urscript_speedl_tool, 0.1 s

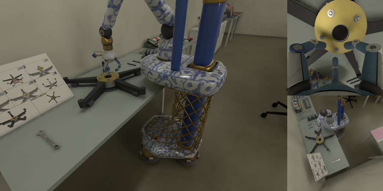R -235 403 897, -3 100 0, 35 1 94, 50, tips 0 -33 135, 28 17 135, -28 17 135. Base. Camera 1296, -2 56 83, 100 3 0

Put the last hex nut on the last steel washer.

speedl(in_tool([0.018, 0.228, -0.010, 0.03, 0.09, 0.09]), a=5)
rq_move(162)
set_thumb([0.000, 0.000, 0.000])
set_index([0.000, 0.000, 0.000])
set_middle([0.000, 0.000, 0.000])
set_base([0.000, 0.000, 0.00])
